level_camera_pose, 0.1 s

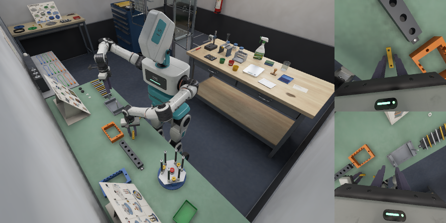R -443 824 1054, 0 100 0, 2 0 100, 37. L -262 1071 816, -1 100 0, -99 -1 -14, 29. Base. Camera 1935, 0 71 70, 100 0 0
R389706514500600500502500600037 L434768454499600500401499486029 B500500500

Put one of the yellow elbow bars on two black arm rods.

L435768454499600500401499486000
